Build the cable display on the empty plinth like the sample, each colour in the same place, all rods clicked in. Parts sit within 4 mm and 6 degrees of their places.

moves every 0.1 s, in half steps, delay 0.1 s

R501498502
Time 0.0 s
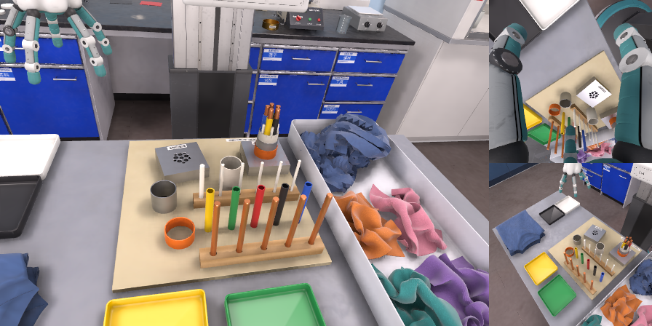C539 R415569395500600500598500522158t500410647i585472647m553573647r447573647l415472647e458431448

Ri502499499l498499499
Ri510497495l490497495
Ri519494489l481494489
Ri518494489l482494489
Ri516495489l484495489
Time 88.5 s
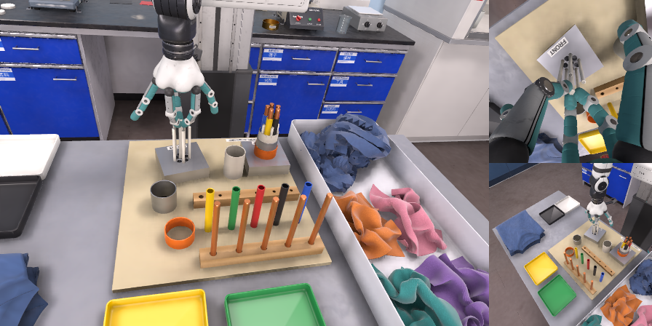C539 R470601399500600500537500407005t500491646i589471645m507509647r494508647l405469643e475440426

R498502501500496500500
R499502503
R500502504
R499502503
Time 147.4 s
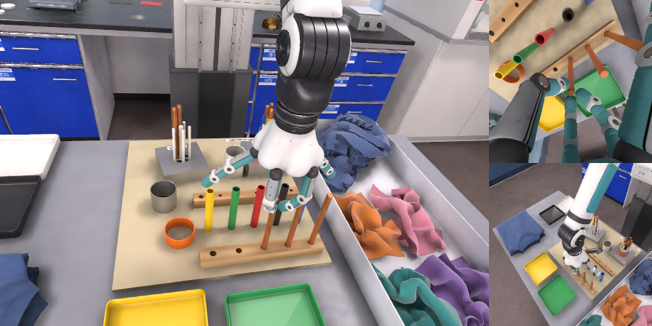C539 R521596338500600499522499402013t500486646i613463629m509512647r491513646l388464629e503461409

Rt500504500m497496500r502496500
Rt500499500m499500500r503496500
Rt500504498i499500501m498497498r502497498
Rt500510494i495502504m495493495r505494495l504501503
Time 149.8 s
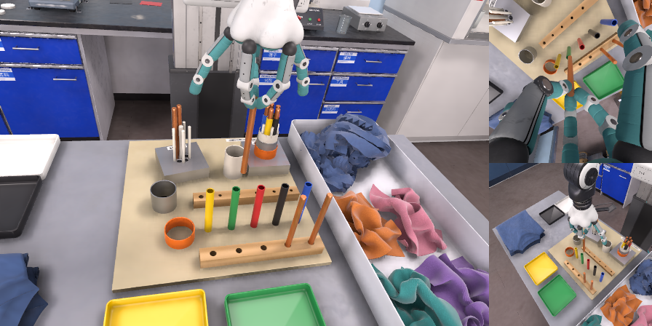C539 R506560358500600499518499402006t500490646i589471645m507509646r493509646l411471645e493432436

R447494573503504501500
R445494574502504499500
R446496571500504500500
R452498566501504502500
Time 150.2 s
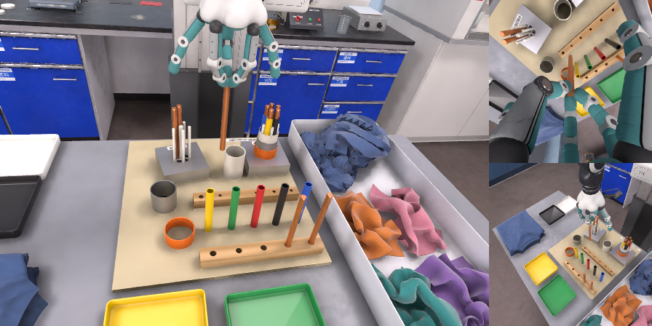C539 R494560374500600500514500401006t500490646i589471645m507509646r493509646l411471645e488426447

R456498560501504502500
R458500554
R460500551
R463498547
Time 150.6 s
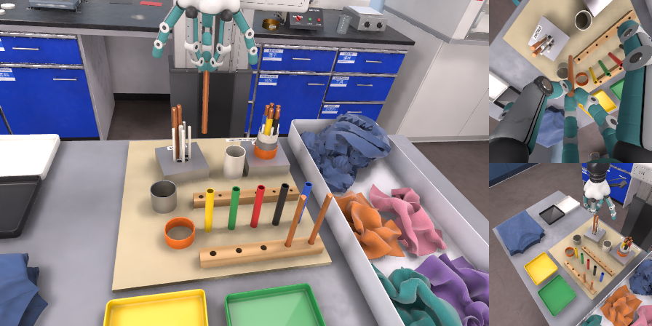C539 R484560387500600499511500401006t500490646i589471645m507509646r493509646l411471645e485423457

R467498545
R472498543
R477502536
R480506528
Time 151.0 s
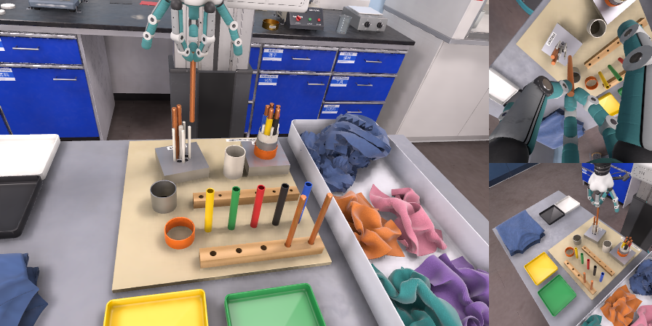C539 R477560396500600500512500401006t500490646i589471645m507509646r493509646l411471645e484421464

R484510521
R486514513
R493514508
R495510504
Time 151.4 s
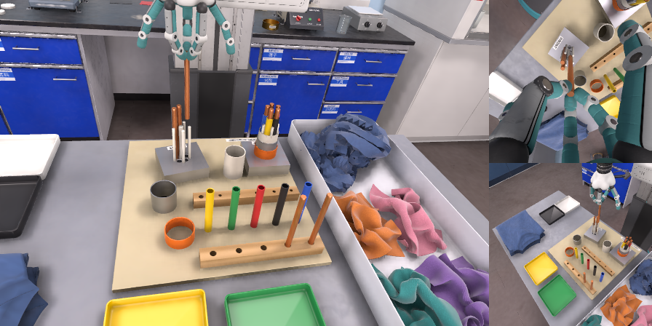C539 R474562401500600500512500401006t500490646i589471645m507509646r493509646l411471645e483421465

R496506502
hold
Rt500513492r509491492
hold
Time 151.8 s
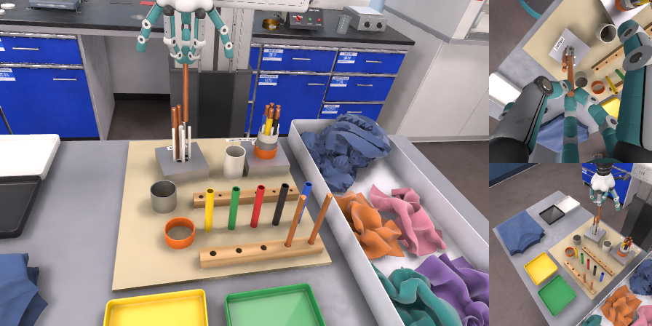C539 R473564401500600500512500401006t500490646i589471645m507509646r493509646l411471645e482421463

hold
R500500500
R499502498
R500506500
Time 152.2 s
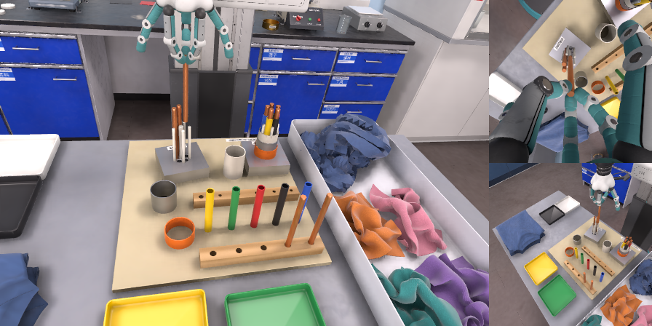C539 R473564401500600500511500401006t500490646i589471645m507509646r494509646l411471645e482421463

R498510501
R499518503
R498526501
R498536501
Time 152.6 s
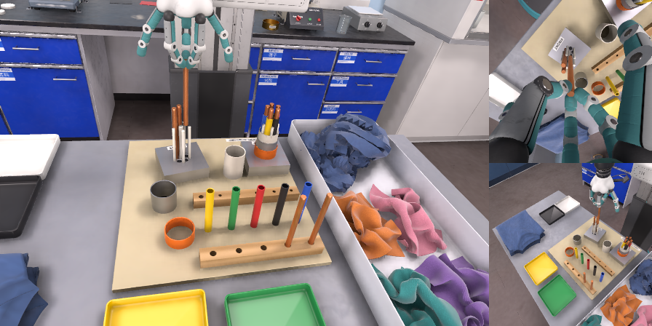C539 R473567401499600500512500401006t500490646i589471645m507509646r494509646l411471645e482422460

R498544501
R499550503
R500550504
R499544503
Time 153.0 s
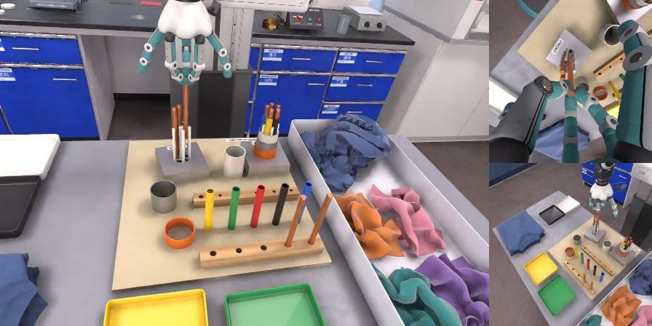C539 R473577401500600500511500401006t500490646i589471645m507509646r494509646l411471645e481425450

R499538503
R499528503m490489491r508491493
R502520504
R501512502
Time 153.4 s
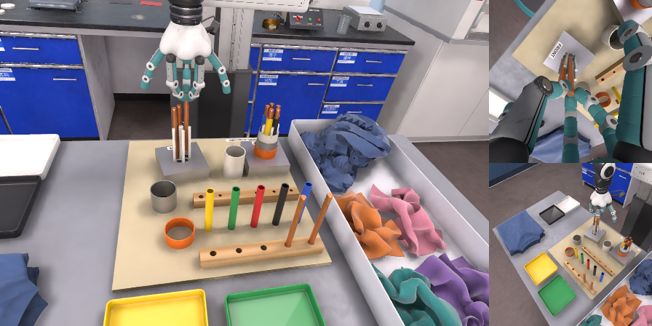C539 R474586401500600500511500401006t500490646i589471645m507509646r494509646l411471645e479429441

R500508500
R498504501
R498504501
hold
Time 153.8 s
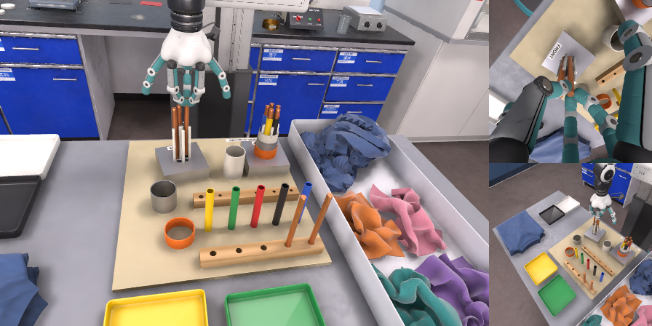C539 R474588401499600500511500401006t500490646i589471645m507509646r494509646l411471645e479431439

hold
hold
R497498504
R497500504
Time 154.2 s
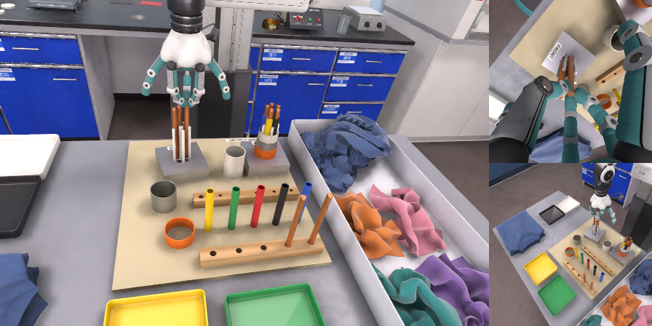C539 R474589401500600500512500401006t500490646i589471645m507509646r494509646l411471645e479431438

hold
hold
hold
hold
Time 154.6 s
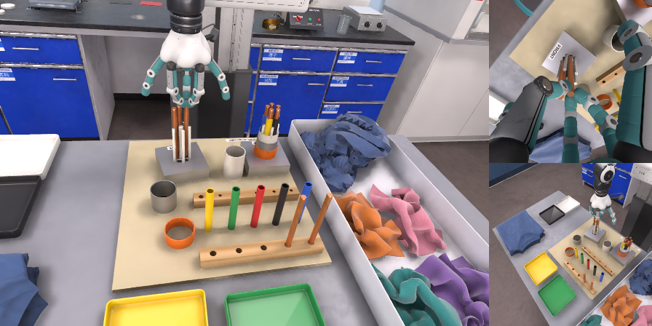C539 R474589401500600500512500401006t500490646i589471645m507509646r494509646l411471645e479431438

R497500504
hold
R496502502
R498502501
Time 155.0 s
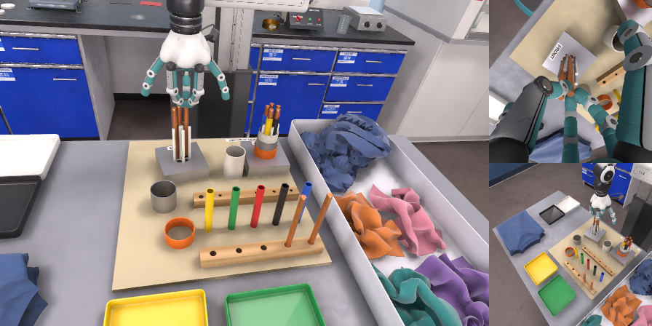C539 R473589402500600500512500401006t500490646i589471645m507509646r494509646l411471645e479431438

R500504500
hold
R501502502
R500504500
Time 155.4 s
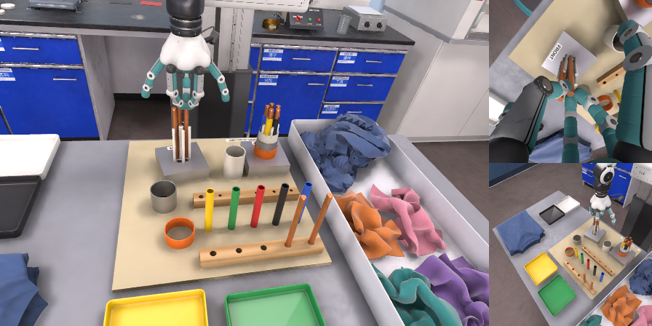C539 R473590401500600500511500401006t500490646i589471645m507509646r494509646l411471645e479432437

R498506501
R498506501
R497506504
R497504504
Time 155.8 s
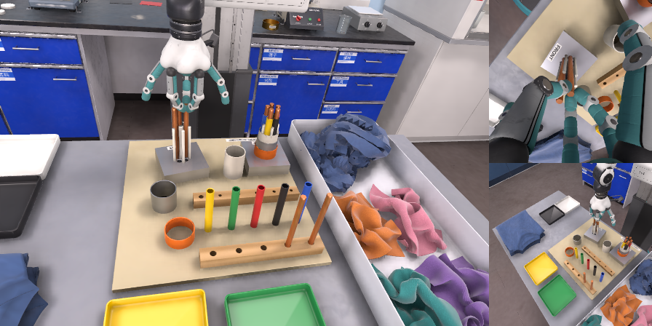C539 R473592401500600500512500401006t500490646i589471645m507509646r494509646l411471645e478433435

R499504503
R500504500
R498504501
R498504501
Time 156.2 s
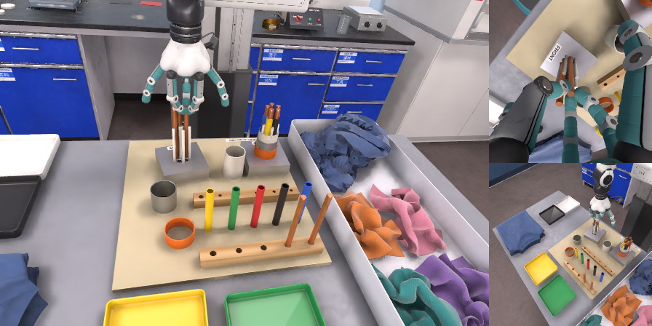C539 R473593401500600500512500401006t500490646i589471645m507509646r494509646l411471645e478434434

R499506503
R499508503
R497508504
R499498503
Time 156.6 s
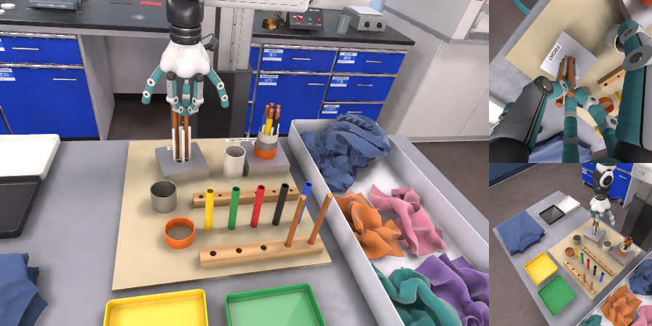C539 R473594401499600500512500401005t500490646i589471645m507509646r494509646l411471645e478435433

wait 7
R500498500
hold
hold
R498498501
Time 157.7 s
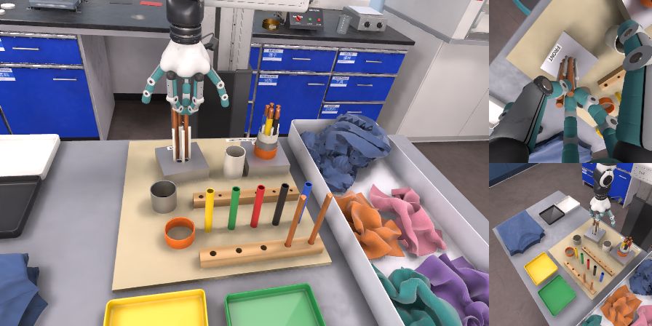C539 R473594401500600500512500401006t500489646i589471645m507509646r494509646l411471645e478434433

R498496501
hold
hold
hold
R498494501
hold
R499498503t501514492m491489492r507491494
R498498501
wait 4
Rt501511493m493491493r506493494
R500498500t500504498m497497498r502497498
Rt500499500m500501500r500501500
Rr500501500
Rm501501500r500501500
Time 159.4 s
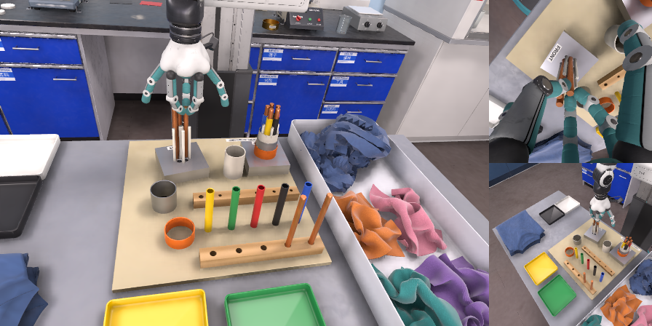C539 R473593401500600500512500401009t500487647i589471645m508510646r493510646l411471645e478434433

Rt500500499r499501500
Rt500498499i502499499m502502500r498502500l498499499
Rt500496499m502503500r498503500
Rr499502500
Ri506498497l494498497
Ri514496492r499501500l487496492
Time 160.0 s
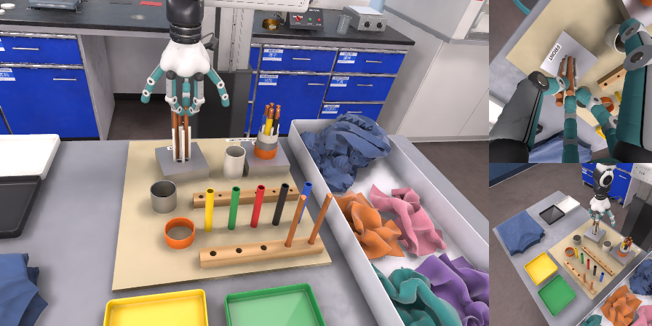C539 R473593401499600500512500401016t500484646i590471644m510512646r491513646l409470645e478434433

R499492503i515495490m500501500l485495490
R499484503i514495490l488496491
R499472503i510497493l490497492
R503462501i506498495l493498494
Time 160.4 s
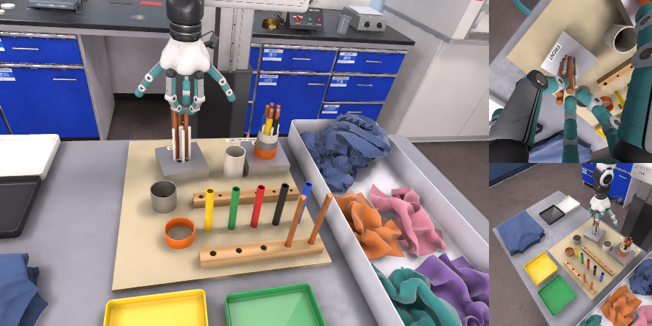C539 R473592401500600500512500401017t500483646i606466635m510513646r490513646l395466635e478433435

R516460488i503499497
R531468472
R544482454
R553494441502498499500
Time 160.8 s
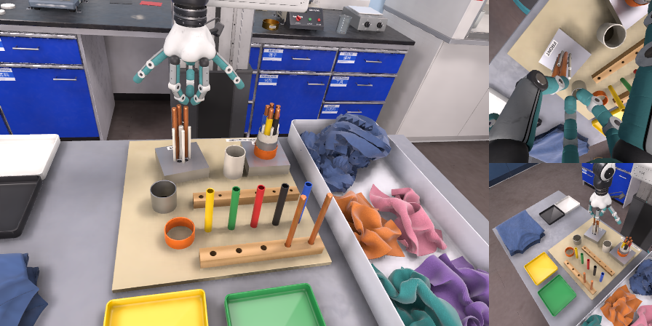C539 R477584398499600500512500401018t500483646i612464630m510513646r490514646l388464630e481429441

R560500435
R560500437499496498500
R558496441
R556494441499496498500
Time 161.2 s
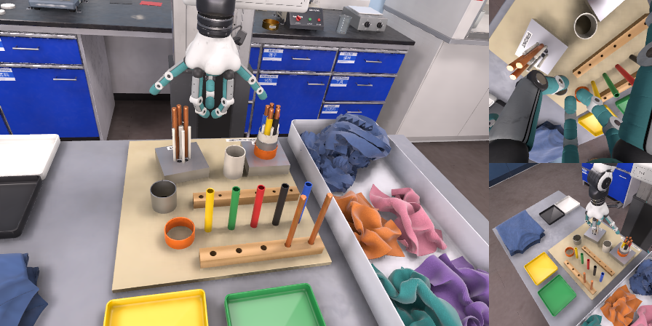C539 R490584384499600501513501401018t500483646i612463629m510513646r490514646l388464630e488433435

R557496439499494498500
R560498435
R559498438499496498500
R558498441499496498500
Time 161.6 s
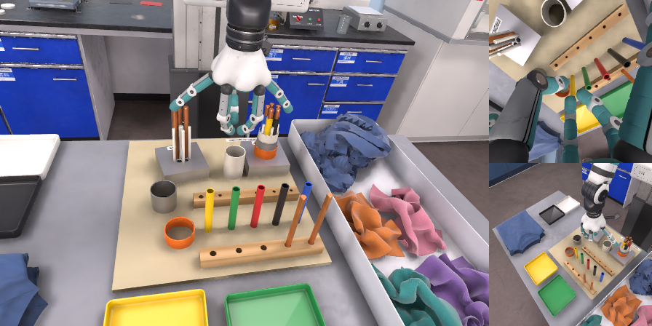C539 R503583371500600500516501401018t500483646i612463629m510513646r490514646l388464630e494438429

R553498441497496499500
R551498441498496501500
R552498448500496500500
R553500454
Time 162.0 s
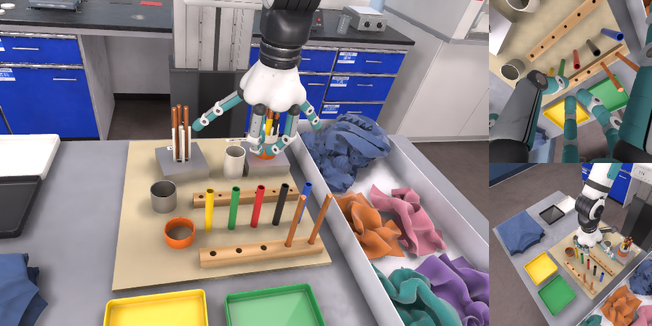C539 R515583357499600500519500402018t500483646i612463629m510513646r490514646l388464630e500444423

R549500458499498498500
R544500458
R537504462
R531510467
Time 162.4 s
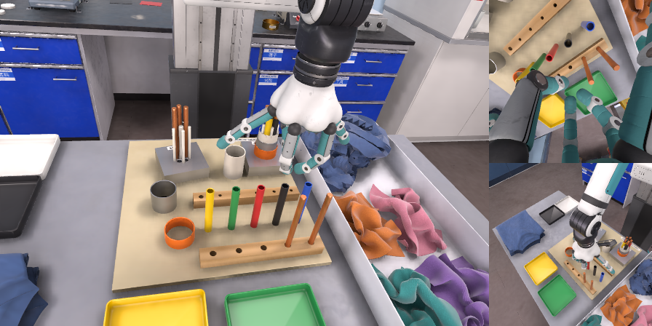C539 R527584347500600500521500402018t500483646i612463629m510513646r490514646l388464630e505451418

R522518476
R514526487
R504530494
R499530498
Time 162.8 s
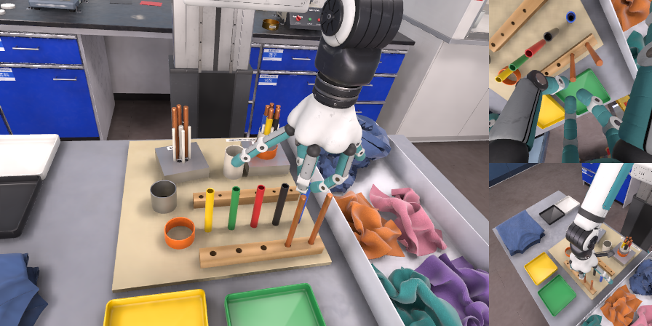C539 R532588341500600500521501402018t500483646i612463629m510513646r490514646l388464630e508457414

R496526502
R496520502
R496514502
R498508501
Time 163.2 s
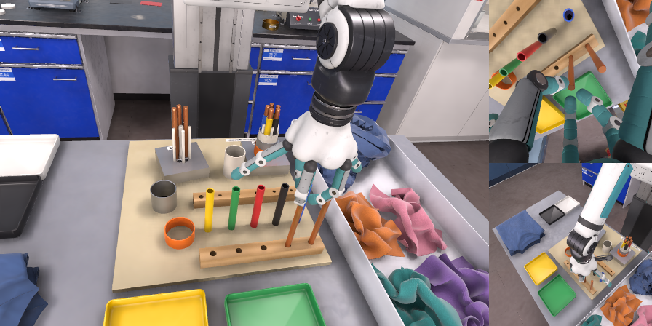C539 R532594341500600500521500402018t500483646i612463629m510513646r490514646l388464630e509461411

R498502501
hold
hold
Rt500502500m498498500r501498500
R498500501t500504500m497497500r502497500
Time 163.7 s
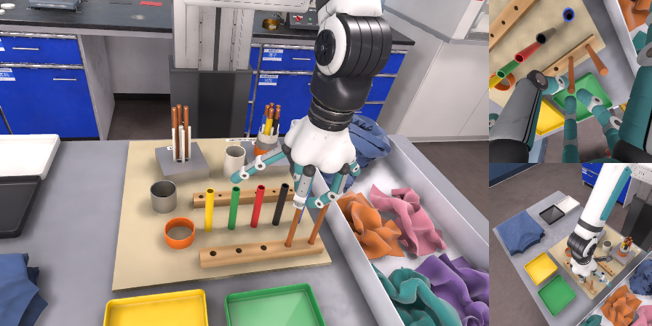C539 R532595341500600500521500402018t500483646i612463629m510513646r490514646l388464630e509462411

Rm497496500
Rt500504500m497496500r503497500
R497498504t500504501m497496500r503497500
Rt500499500m500500499r503496500
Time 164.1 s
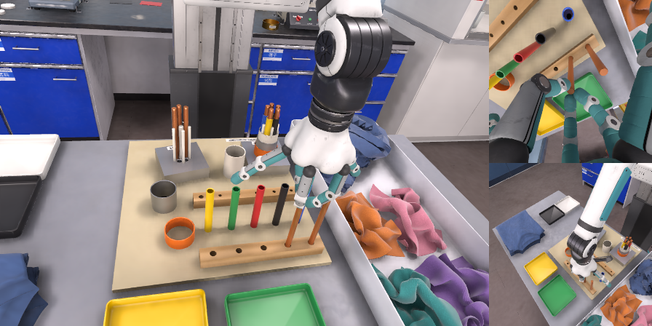C539 R533596341500600500521500402010t500487646i612463629m507510647r492510647l388464630e509462411

Rt500498500m500500499r503496500
Rt500502499m499498499r501499499
Rt500509496i499501502m495494497r503497497l501500501
Rt500514493i496501504m493490494r505494494l505502505
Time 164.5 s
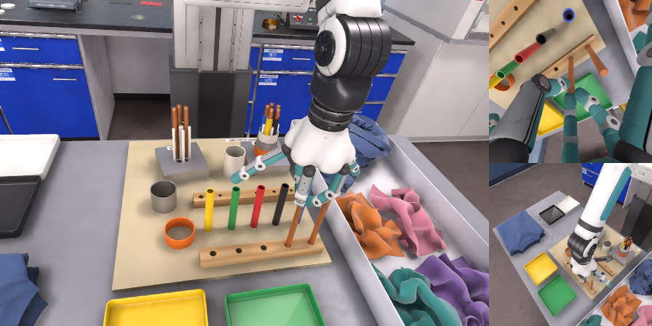C539 R533596341500600500521500402008t500487647i612463629m507510647r494508647l388464630e509462411

Ri494502505m493490494r505493495l506502505
Rt500511494i494502505l506502505
Ri494502505m493489493r505493495l506502505
R498496501t500511494i494502505r506493495l506502505
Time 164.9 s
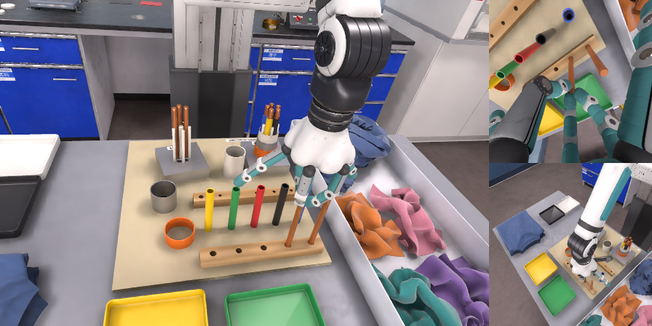C539 R533596341500600500521500402006t500489646i607465634m506510647r494508646l394466635e509462411

R498492501i494502504l506502504
R498486501t500512493i494502504m493488492l505501503
R496480502i494502504r506492494l504501502
R496474502i493502504l505502503
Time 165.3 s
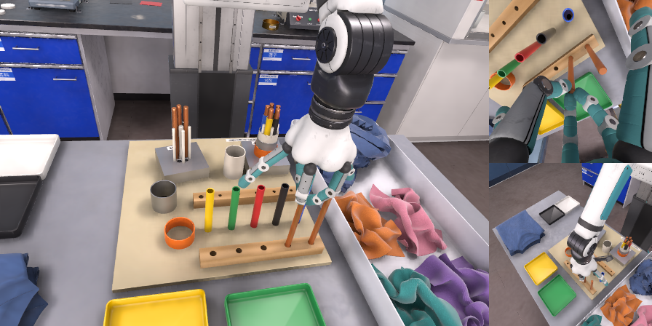C539 R533594341500600500521500402006t500489646i599468640m506509647r494508646l401468640e509461411

R499466503t500513492m492487491r507492494l506502503
R499462503t500515491i496501502m492486490r507491493l506502503
R496456502i496501502l505501502
R495454503500498500500i496501502l504501502
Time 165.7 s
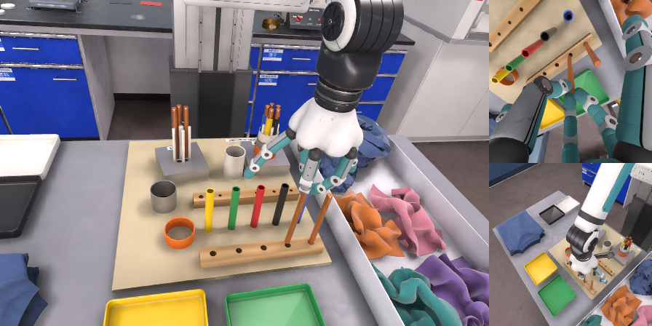C539 R533587341500600500521500402005t500489646i593470643m506509647r494507646l407470643e508457413

R495450503500494500500
R496448502500488500500
R498444501500484500500
R496442502500480500500
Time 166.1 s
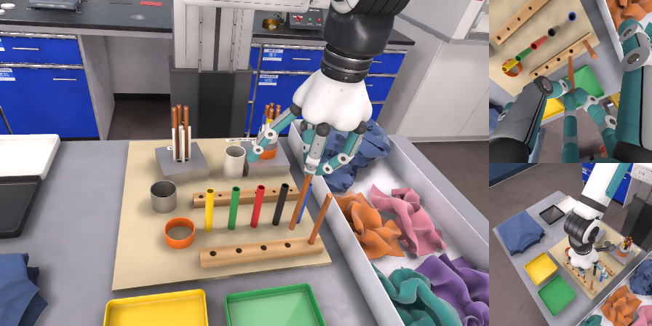C539 R532577341500600500527500404005t500489646i590470645m506509647r494507646l411471645e507452417

R493444504500476500500
R488446508500474500500
R482450513502472499500
R477456520502472499500i499501500m492485490r507492494
